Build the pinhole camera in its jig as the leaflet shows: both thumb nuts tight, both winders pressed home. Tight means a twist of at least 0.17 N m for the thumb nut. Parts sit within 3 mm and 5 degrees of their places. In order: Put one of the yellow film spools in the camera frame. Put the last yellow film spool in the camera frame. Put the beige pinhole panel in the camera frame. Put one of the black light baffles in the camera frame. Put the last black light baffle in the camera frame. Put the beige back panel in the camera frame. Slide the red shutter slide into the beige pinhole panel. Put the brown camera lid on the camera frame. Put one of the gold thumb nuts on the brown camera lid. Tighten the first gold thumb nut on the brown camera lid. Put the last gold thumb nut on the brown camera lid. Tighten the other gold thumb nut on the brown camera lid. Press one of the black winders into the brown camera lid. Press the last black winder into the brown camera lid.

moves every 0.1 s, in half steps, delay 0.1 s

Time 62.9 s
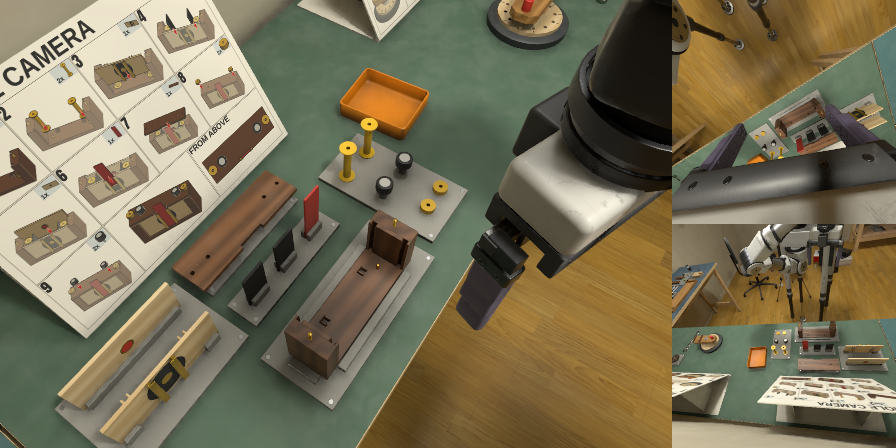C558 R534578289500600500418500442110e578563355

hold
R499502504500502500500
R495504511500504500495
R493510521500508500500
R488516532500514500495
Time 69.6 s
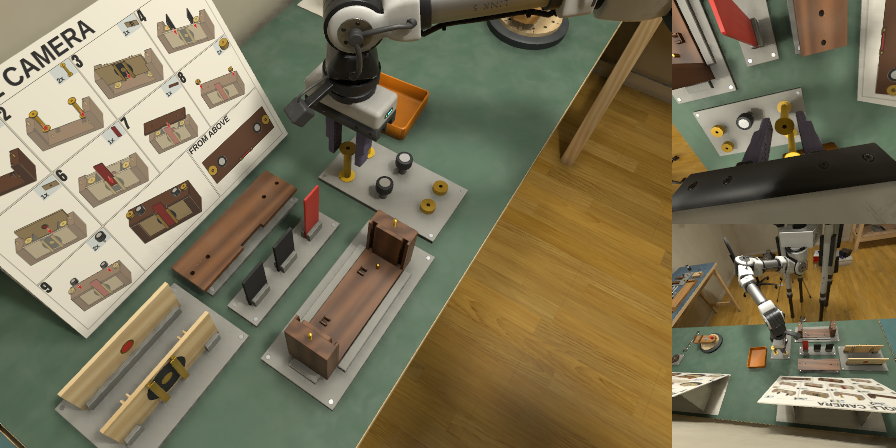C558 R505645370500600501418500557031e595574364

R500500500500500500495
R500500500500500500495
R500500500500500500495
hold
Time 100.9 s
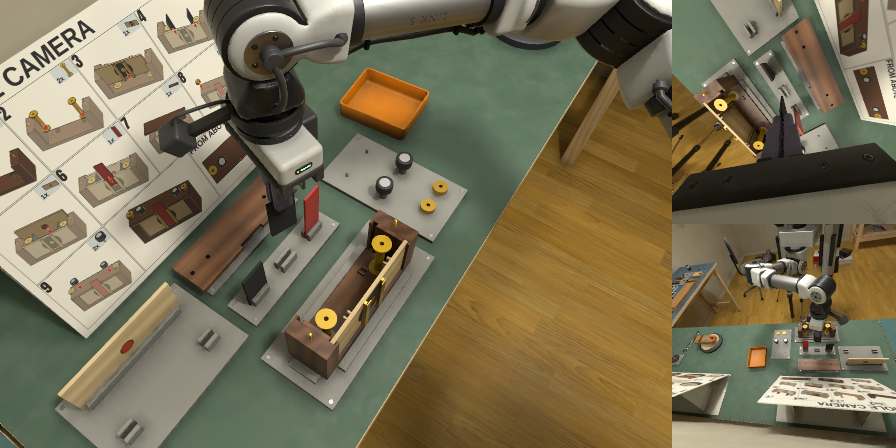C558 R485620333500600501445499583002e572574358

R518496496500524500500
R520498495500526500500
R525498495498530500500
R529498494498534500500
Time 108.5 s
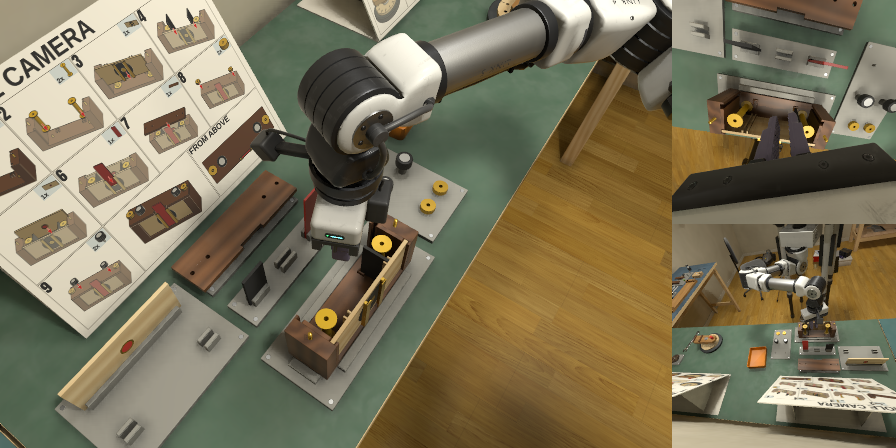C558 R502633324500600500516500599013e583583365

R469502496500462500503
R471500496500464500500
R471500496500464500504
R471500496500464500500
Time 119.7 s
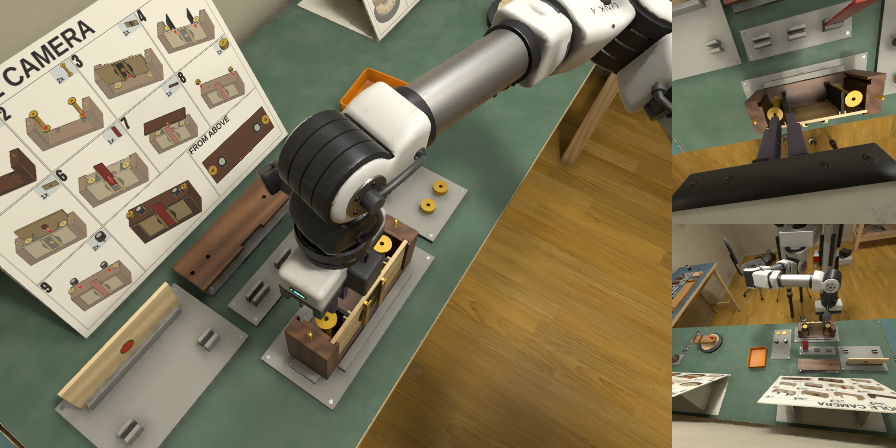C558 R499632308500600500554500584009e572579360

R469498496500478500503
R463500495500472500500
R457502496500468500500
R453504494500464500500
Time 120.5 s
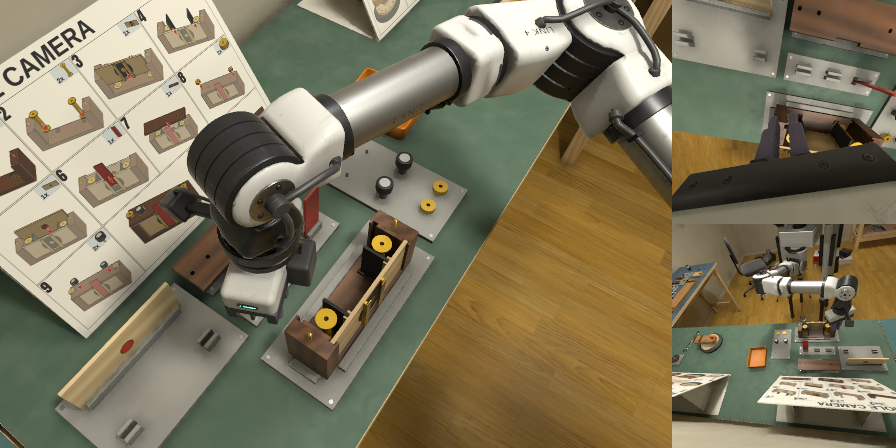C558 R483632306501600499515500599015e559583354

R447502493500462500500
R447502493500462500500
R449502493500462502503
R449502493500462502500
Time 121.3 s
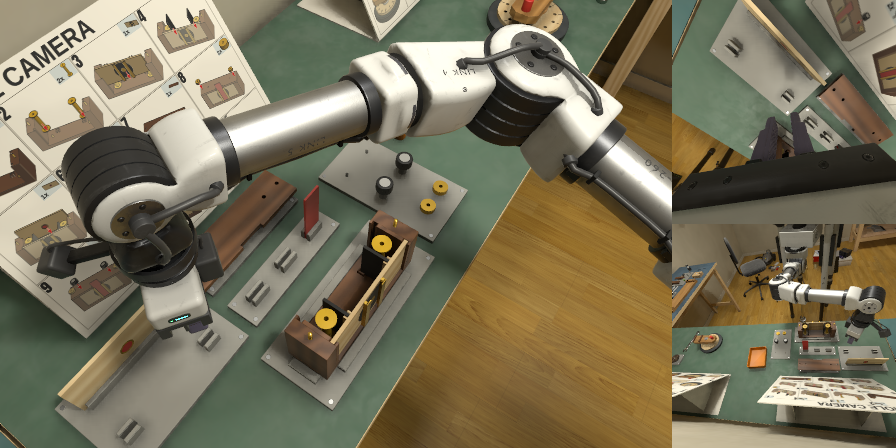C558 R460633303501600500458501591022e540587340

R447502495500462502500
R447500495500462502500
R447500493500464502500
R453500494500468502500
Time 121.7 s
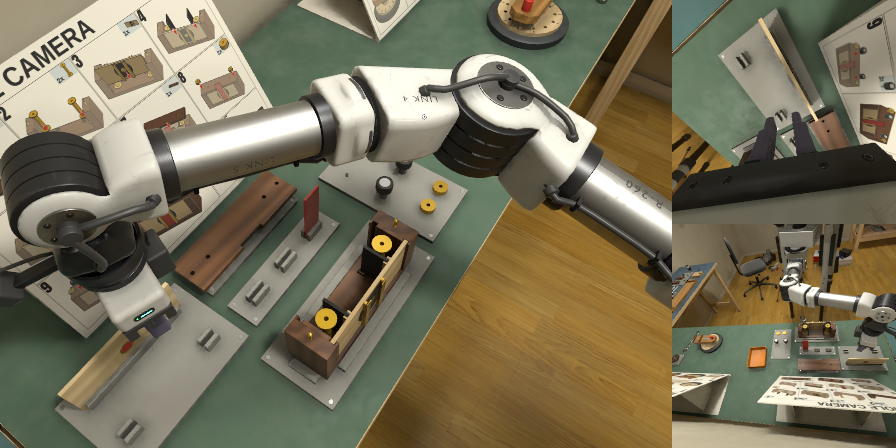C558 R450633302501600500437501578022e534588333

R459502493502470500503
R467506494502476500500
R473512496500480500500
R482526498500486502500
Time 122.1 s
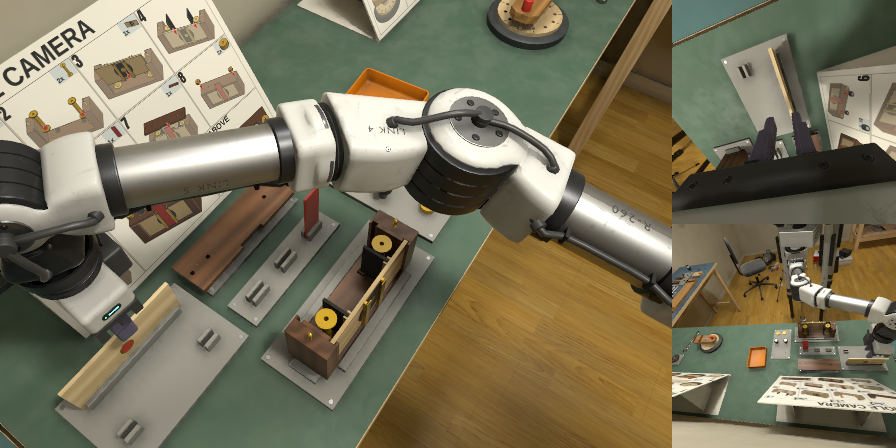C558 R441633301501600500422501563023e527589323

R490542499500492502500
R496550499
R498548500
R500536500
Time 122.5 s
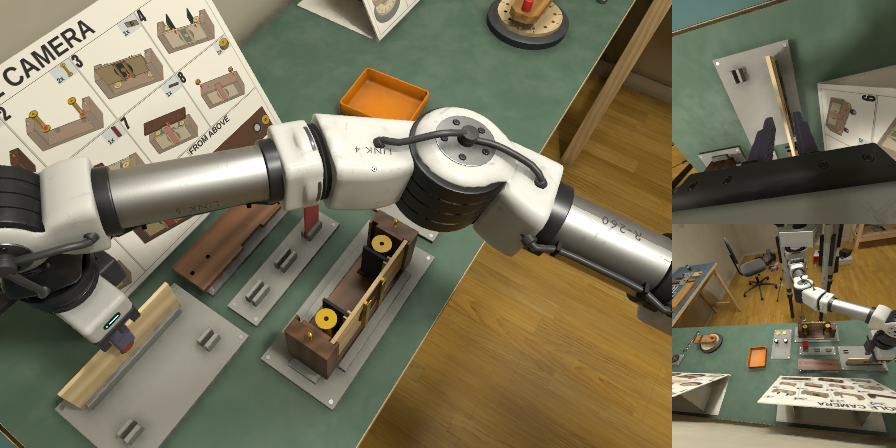C558 R439642300500600500418500557025e526594322

R500524500
hold
R500504500
hold
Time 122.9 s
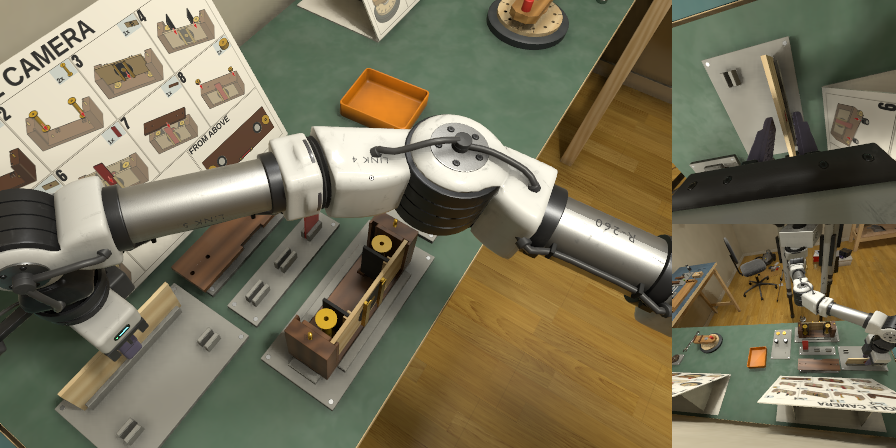C558 R439647300500600500418500557025e526596323

hold
R500500500500500500474
hold
hold
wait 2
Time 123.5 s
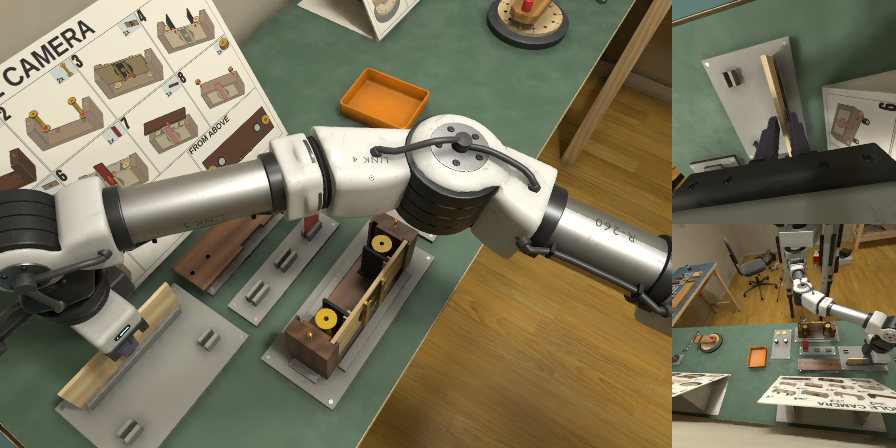C558 R439647300500600500418500557007e526596323

hold
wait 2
R500492500
R500482500
R500470500
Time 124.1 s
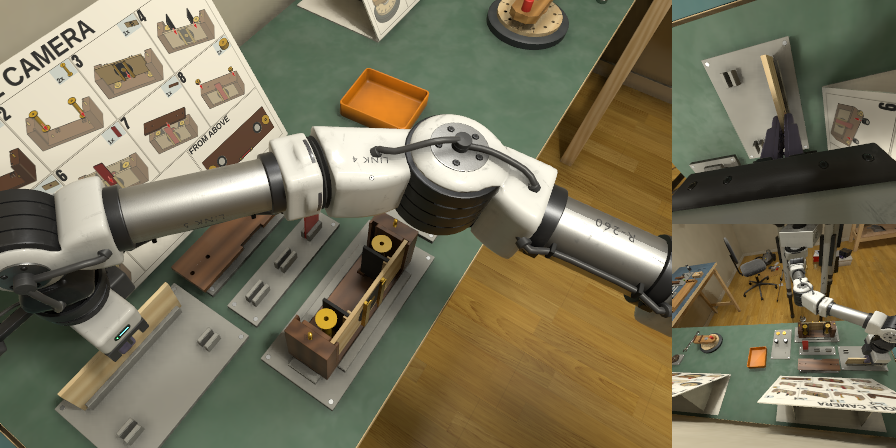C558 R439646300500600500418500557003e526596323

R500462500
R500448500
R500438500
R504434501
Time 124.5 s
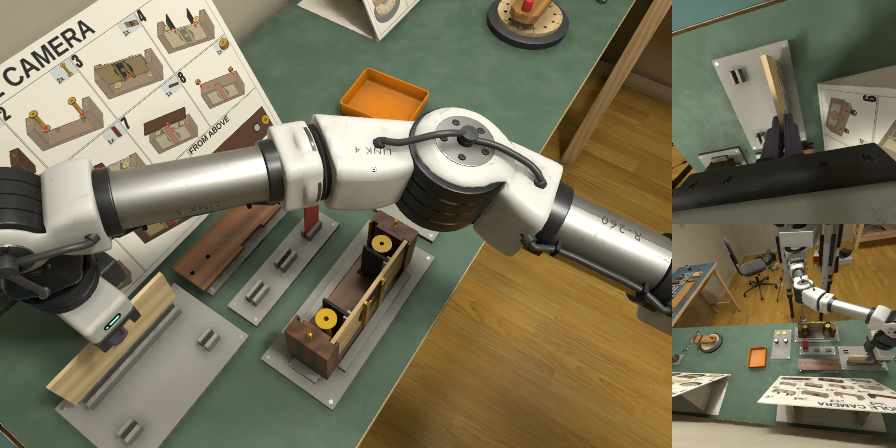C558 R439638300500600500418500557003e526592321

R509436505
R523442509
R538452511
R552470515
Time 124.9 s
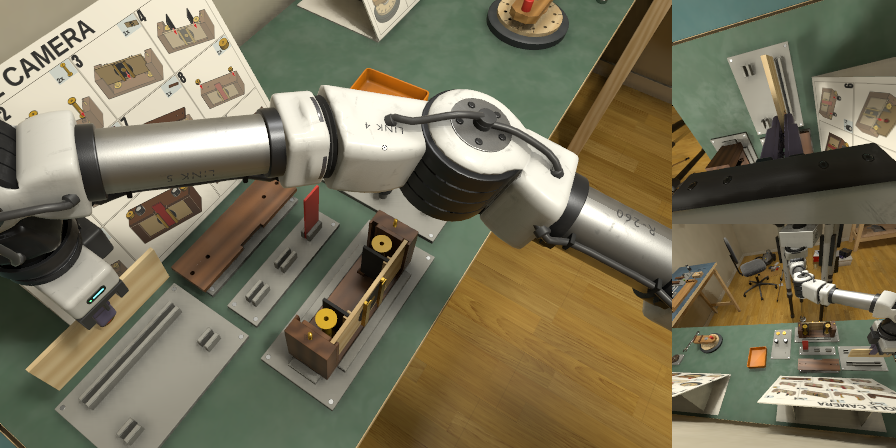C558 R442624302500600500418500557003e529584324

R561484520
R574496526
R585500529
R595502530e571508579
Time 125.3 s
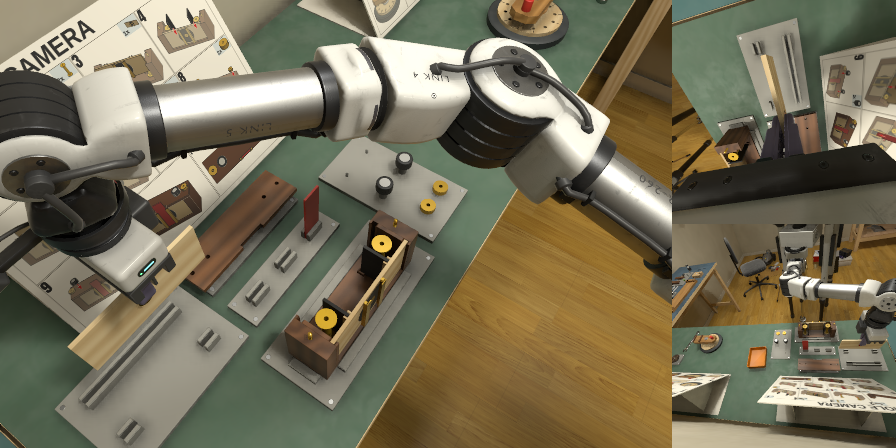C558 R455621306499600501418499557003e541582339

R599500529
R601502529
R599502529e584486557
R597502529e591472548
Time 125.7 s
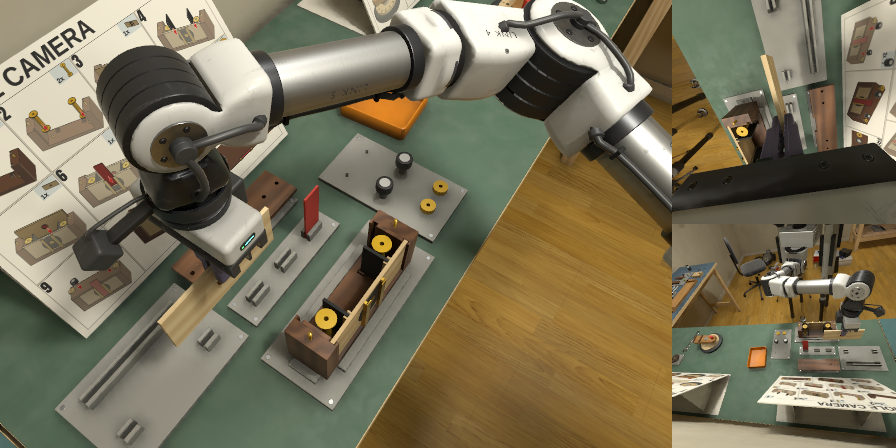C558 R476621312499600501418499557003e557582353

R595500530
R584500527
R570500523
R553500517
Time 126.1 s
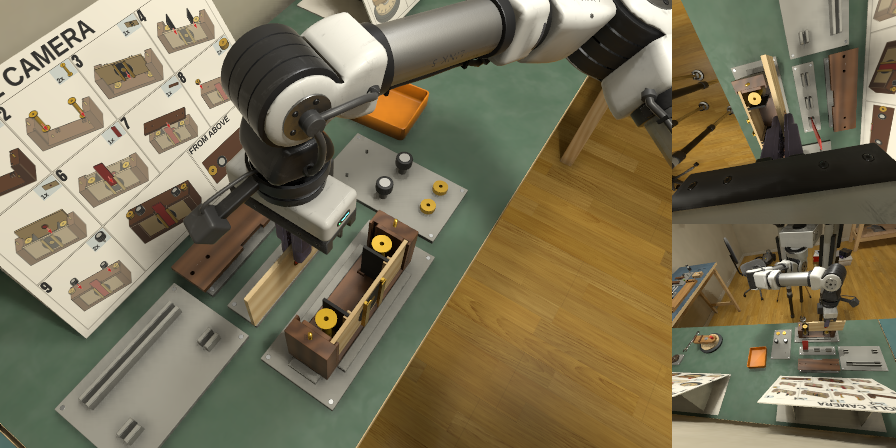C558 R492621317499600501418499557003e571580359

R540504513
R525512509
R515520504
R508522501
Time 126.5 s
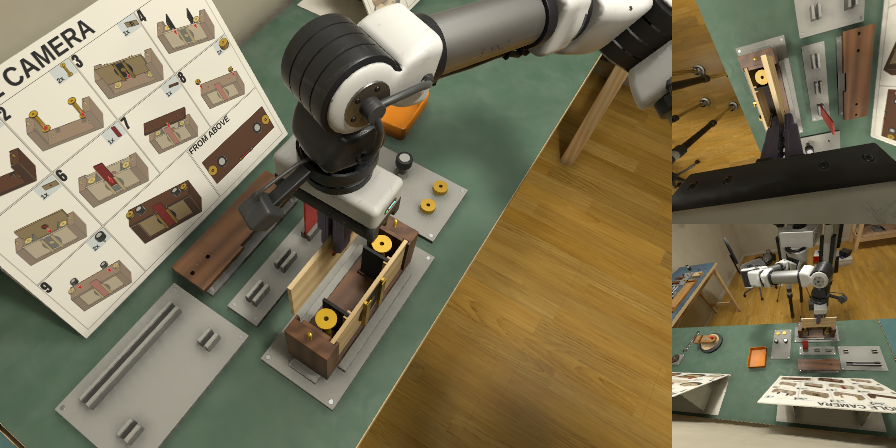C558 R501623320500600500418500557003e580581363

R502518502
R500510502
hold
hold
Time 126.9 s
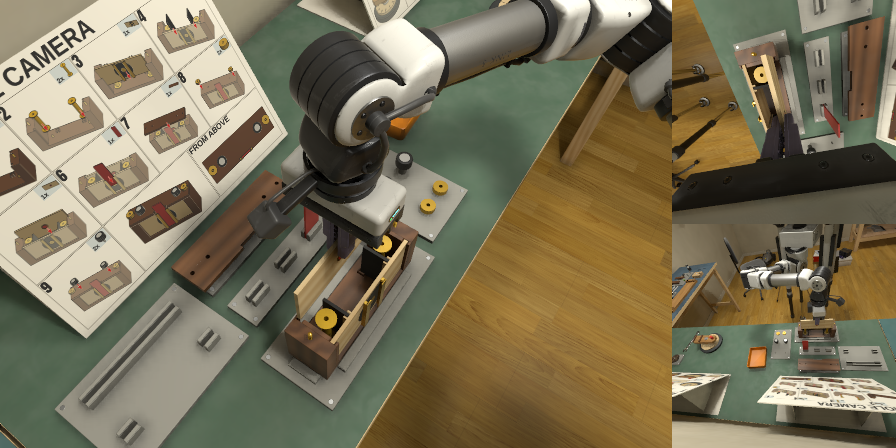C558 R502626320500600500418500557003e580582363

hold
R500502500
R498504500
R500506502
R500506502
R500506500
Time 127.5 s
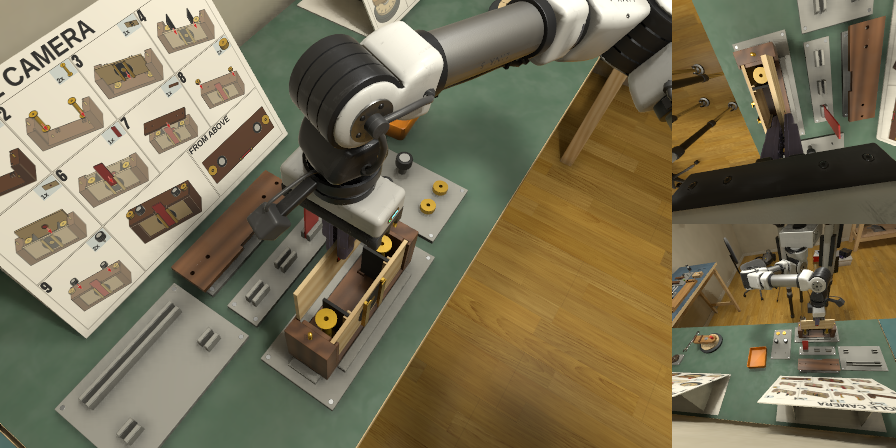C558 R502627321500600500418500557003e580583364

R500506500
R500506500
R500506500
hold
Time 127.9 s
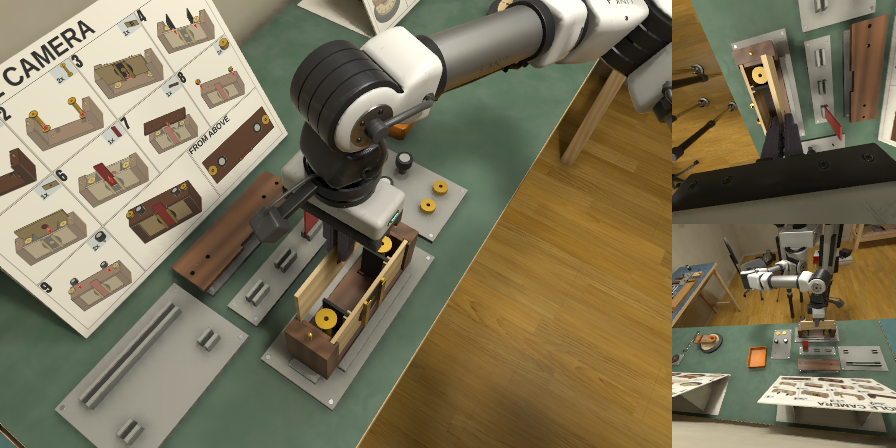C558 R502628321500600500418500557003e580583364

hold
hold
R502506502
R502514502
R500524500
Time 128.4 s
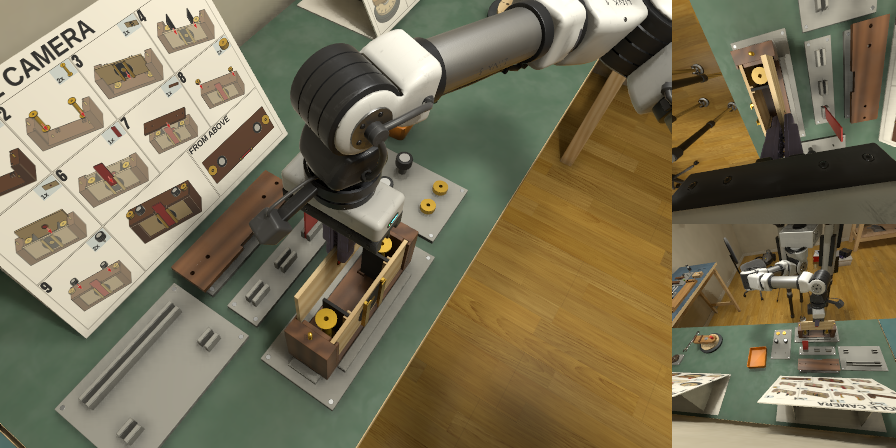C558 R502629321500600500418500557003e580584364

R500530500
R500532498
R500532500
R498530500
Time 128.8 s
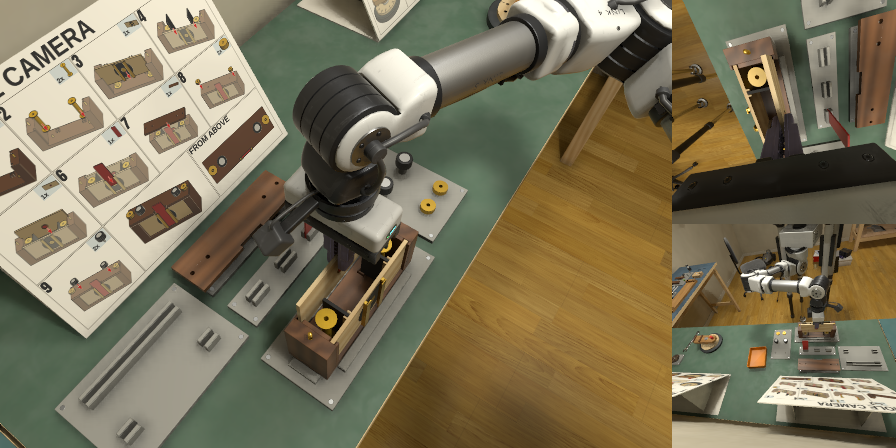C558 R502634321500600500418500557003e580586365

R500530500
R500528498
R500526500
R500518500
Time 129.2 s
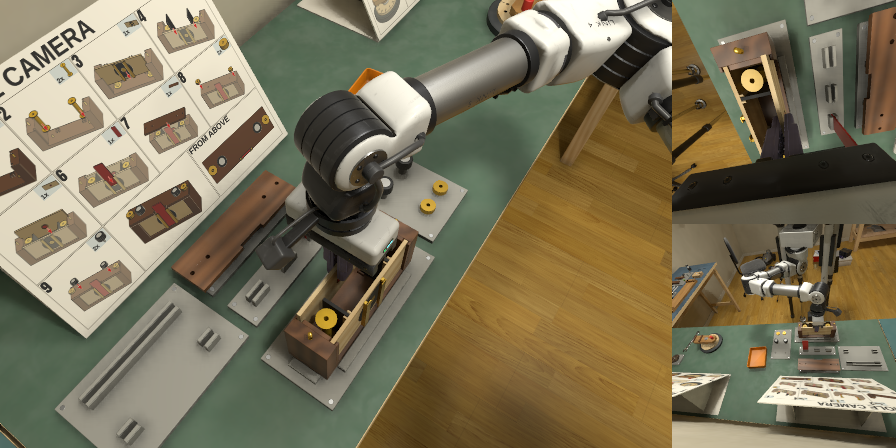C558 R502641321500600500418500557003e580589365

R500510500
R500508498
R500508500
hold
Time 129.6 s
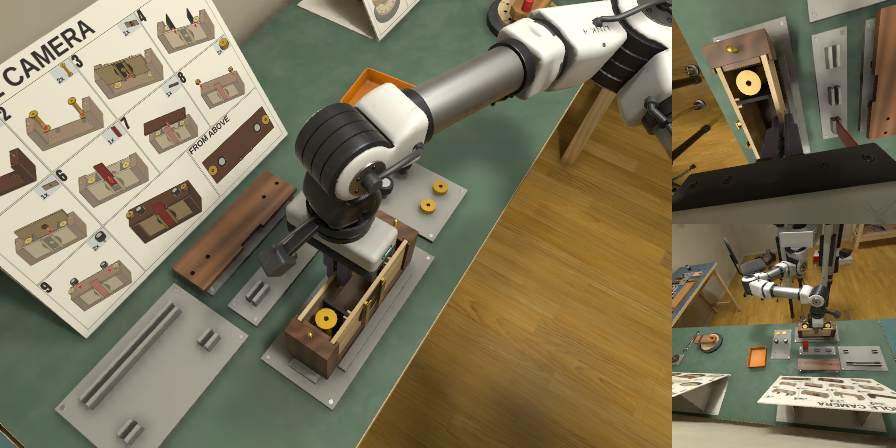C558 R502644320500600500418500557003e580591365

hold
R500500500500498500516
hold
R500500500500500500500
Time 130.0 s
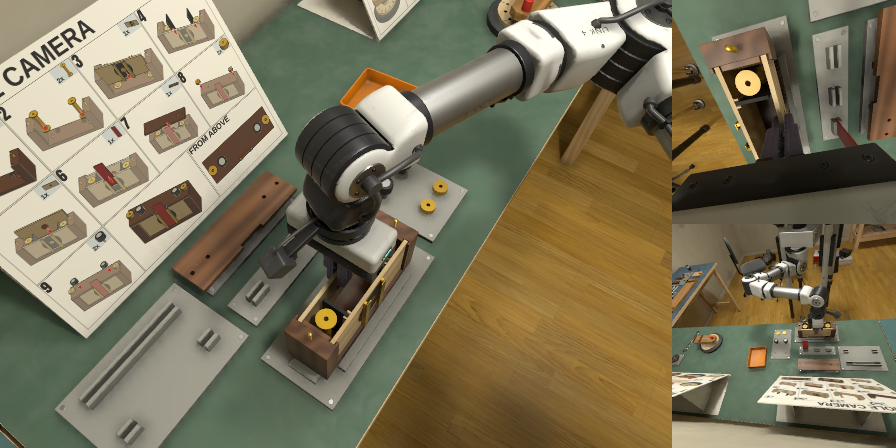C558 R502644321500600500418500557003e580591365

hold
hold
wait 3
R500494500
R500484498
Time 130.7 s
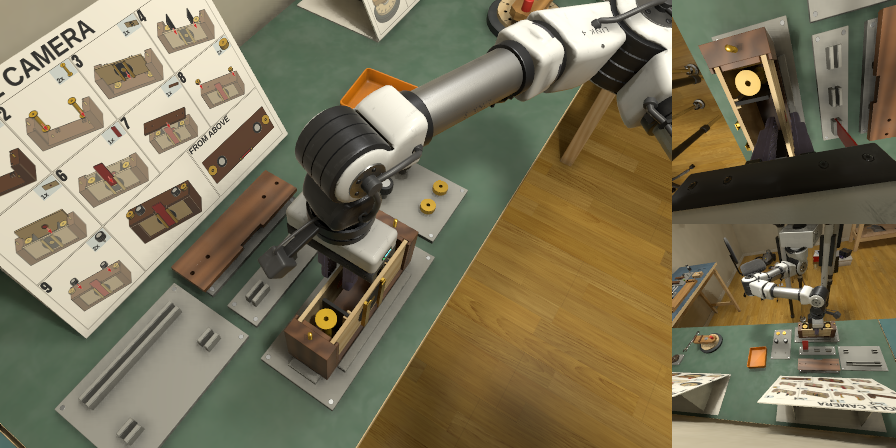C558 R502644321500600500418500557019e580591366

R498466500
R498452500
R500444502
R501446506
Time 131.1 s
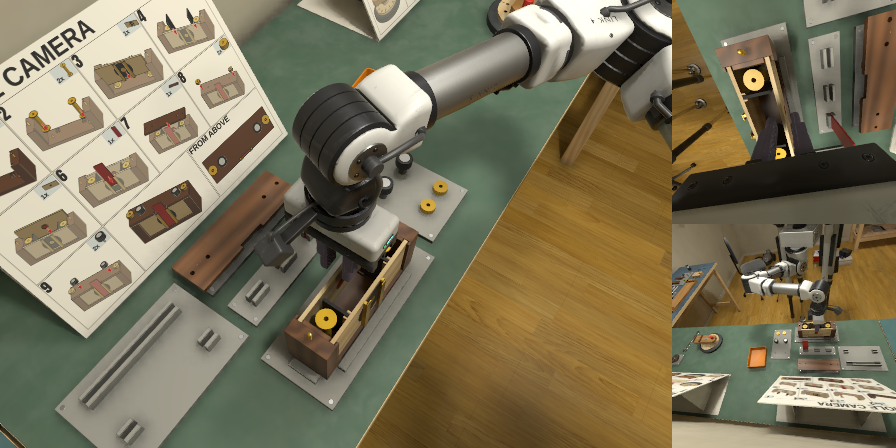C558 R502635321500600500418500557019e580586365

R495452521
R487464536500500500505
R480478549
R477492558500500500503
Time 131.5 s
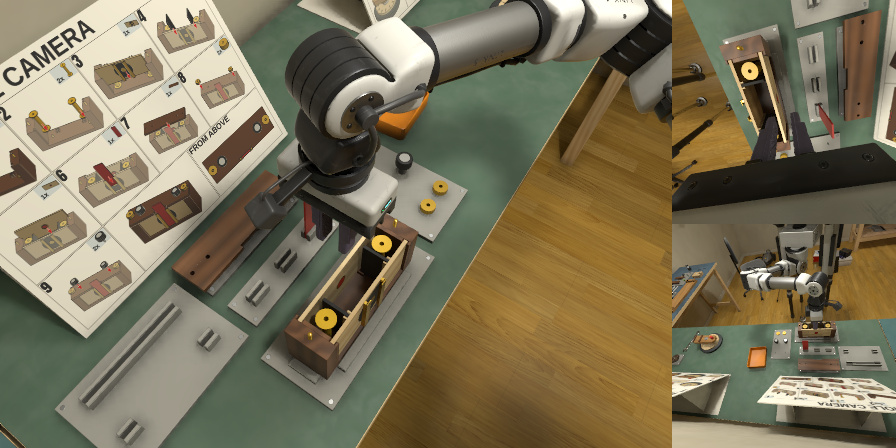C558 R500628326500600500418500557019e581583364

R474500562
R474504564
R479504557
R484508549
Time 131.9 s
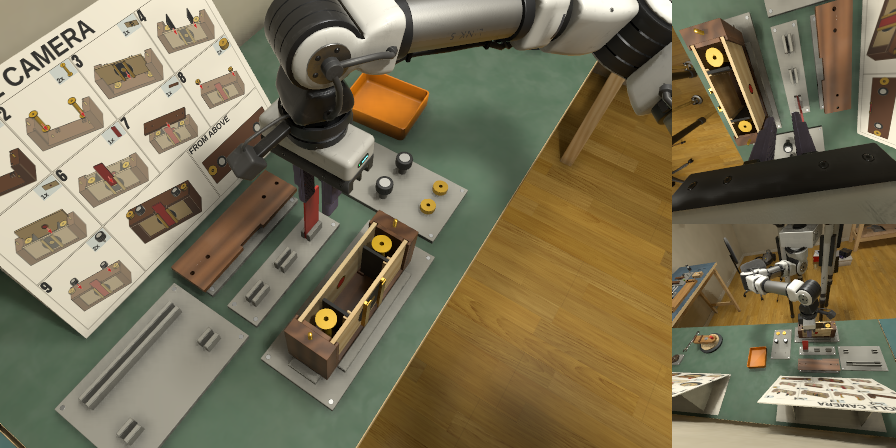C558 R495627338500600500418500557022e580584364

R489518536
R493532523
R495540511
R498540502
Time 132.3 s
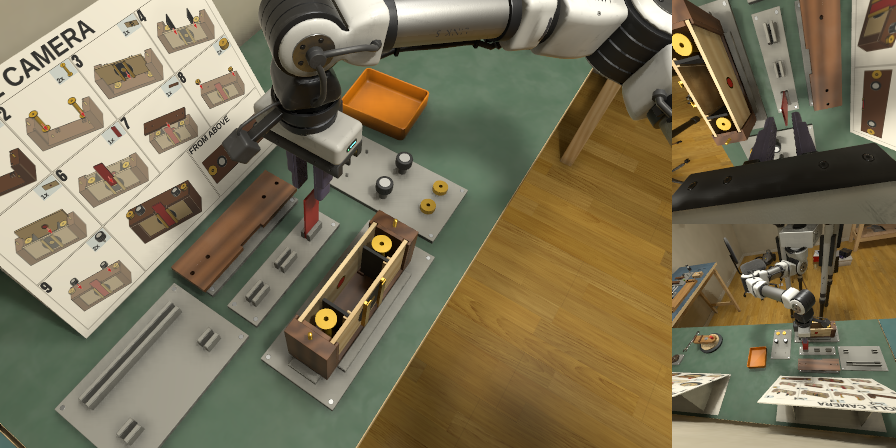C558 R493633345500600500418500557022e580588365

R498532500
R500522500
R500510500
R500504500
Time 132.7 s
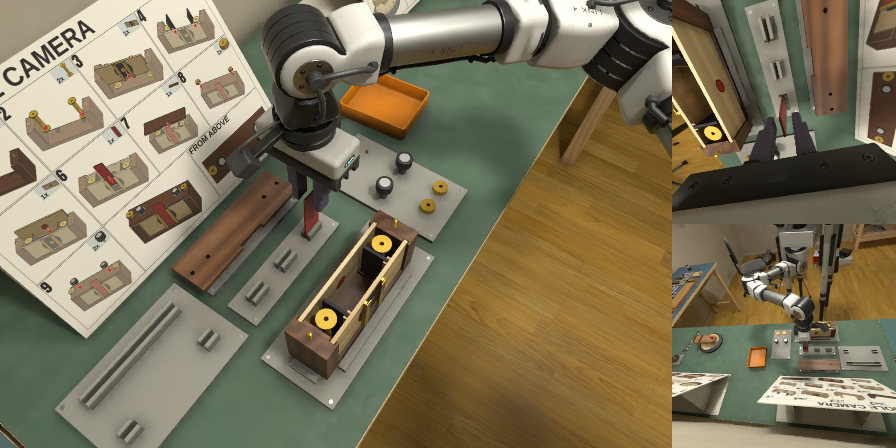C558 R493638345500600500418500557022e580590365

hold
hold
R500500500500500500477
hold
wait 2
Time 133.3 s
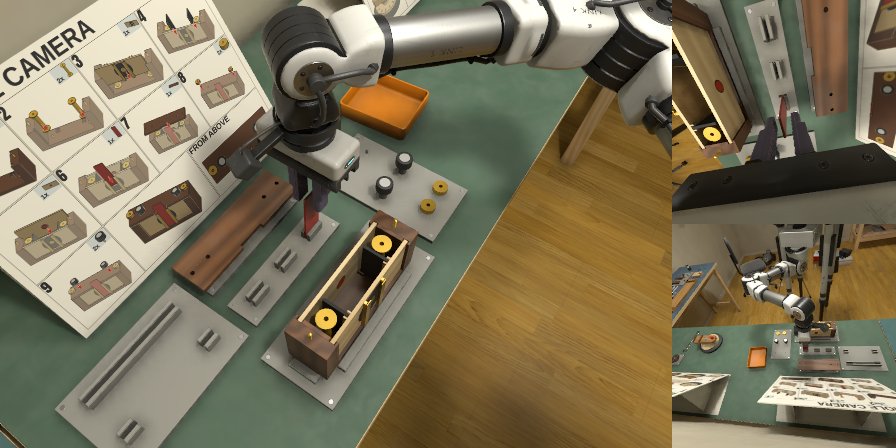C558 R493638345500600500418500557013e580590365

hold
hold
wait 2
R500492500
R500482500
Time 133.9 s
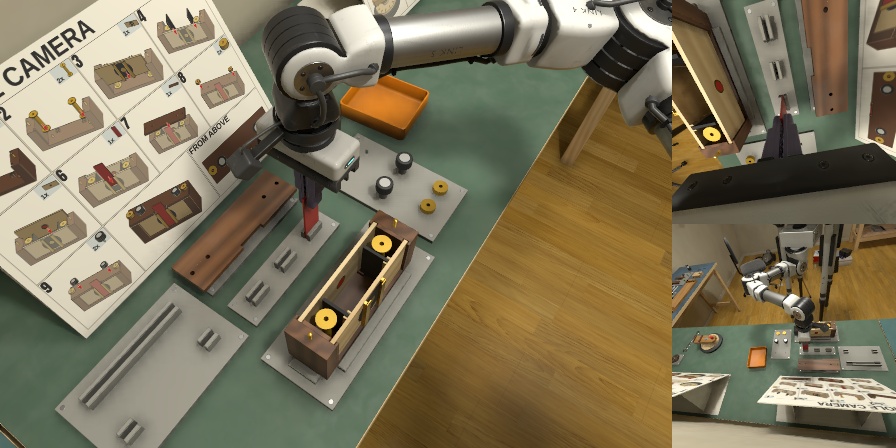C558 R492638345500600500418500557001e580590365

R500470498
R500462498
R500450500
R500440502
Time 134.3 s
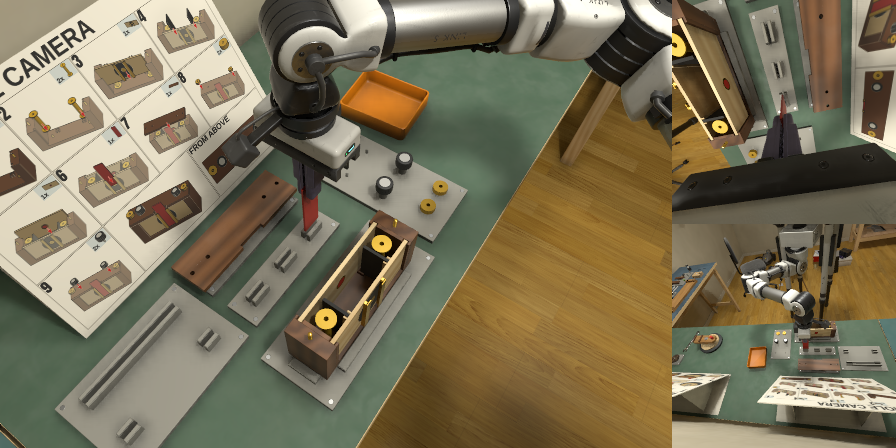C558 R492632345500600500418500557001e580587365

R502434500
R505438493
R511446480
R518456469
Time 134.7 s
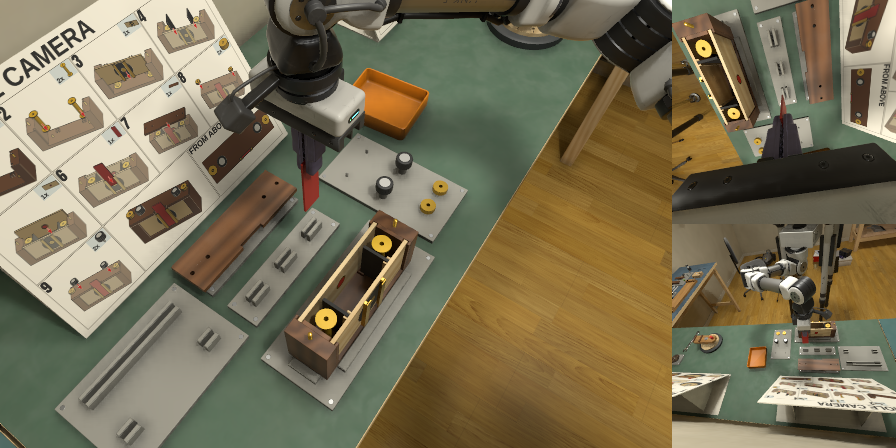C558 R493619344500600500418500557001e580581363

R524472456
R531486445e510494503
R540496436
R547502429
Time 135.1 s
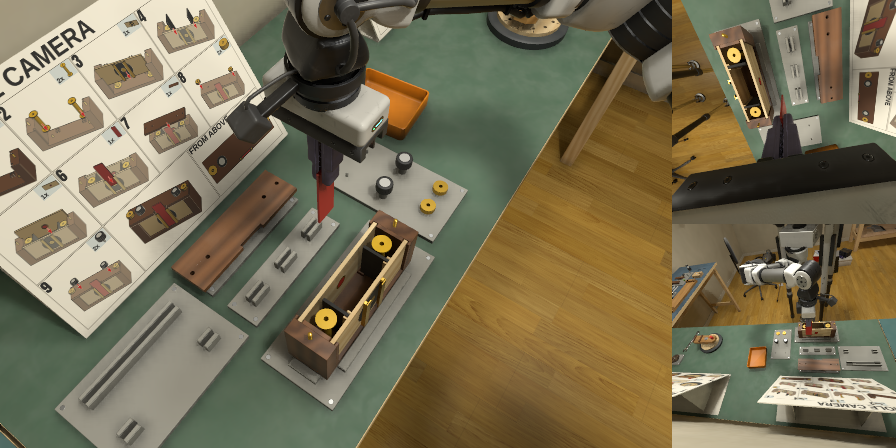C558 R500613333500600501418499557001e582577363

R547502427
R543498432
R537498443
R530502456
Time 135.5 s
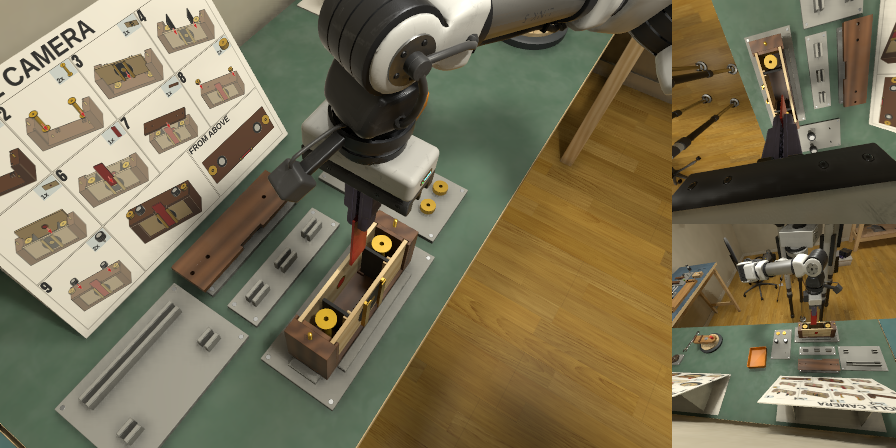C558 R509613319500600501418499557001e585575363

R522508469
R515514476
R506518487
R501520496
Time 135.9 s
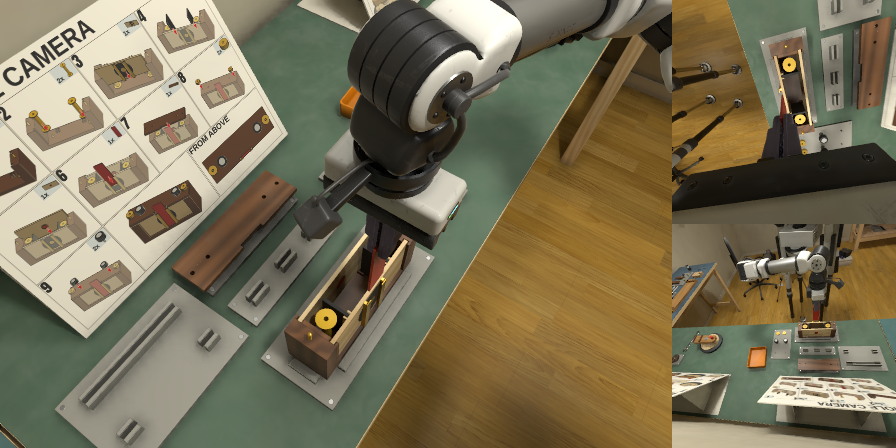C558 R512616314500600500418500557001e586576363

R500512500
hold
hold
R498502500
R498506500
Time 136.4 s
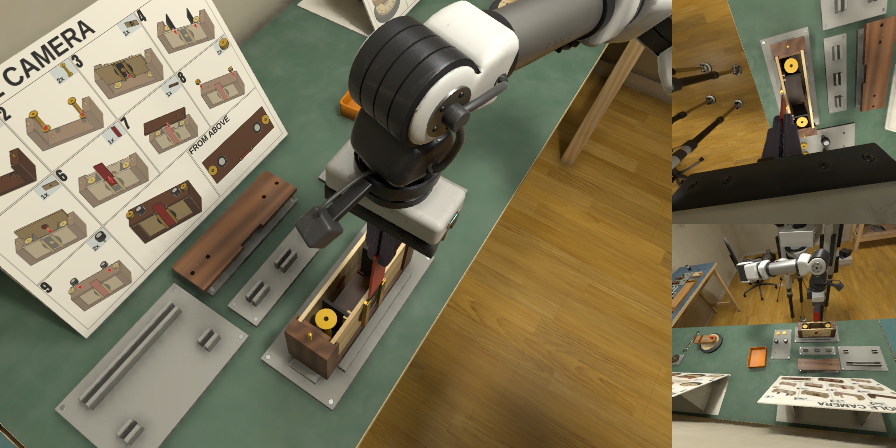C558 R512617314500600500418500557001e586576363

R500508500
R500508500
R500506500
R500506500
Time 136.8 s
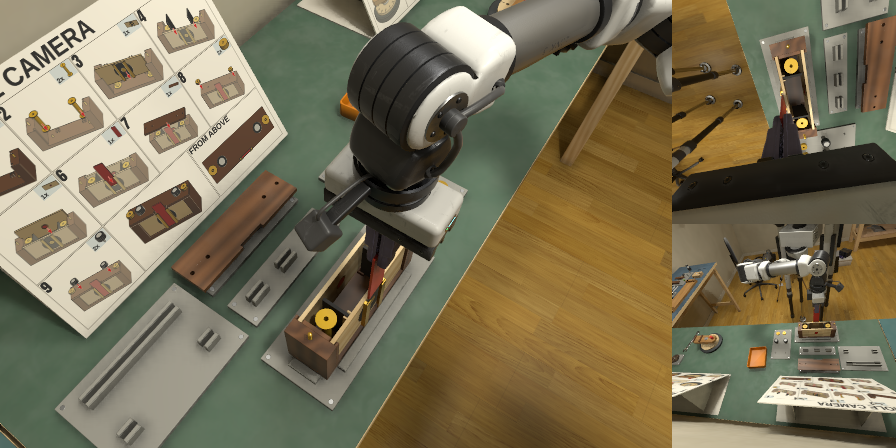C558 R512619314500600500418500557001e586577363

R500506500
R500506500
R500506500
hold
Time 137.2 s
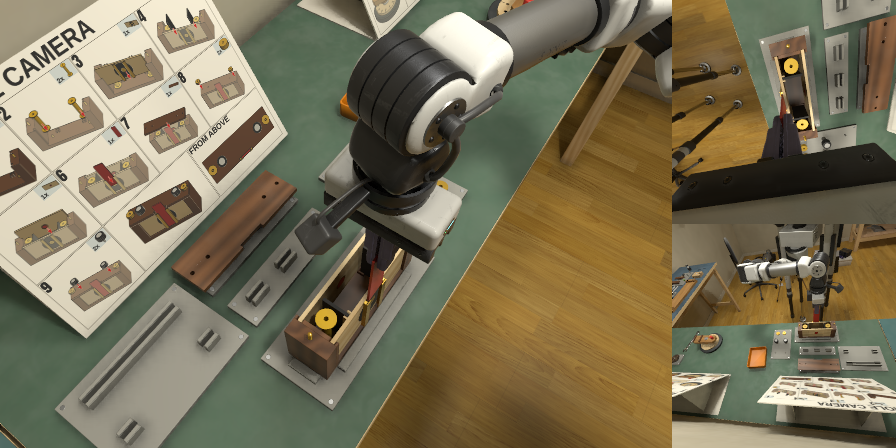C558 R512620314500600500418500557001e586578364

R500502498
hold
hold
R500500500
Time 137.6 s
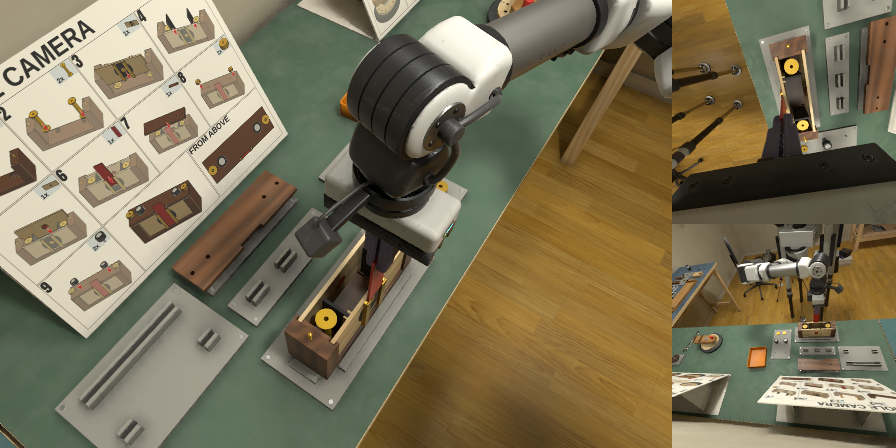C558 R512621313500600500418500557001e586578364

R500502500
R500508500
R500514500
R500522500
R502526502
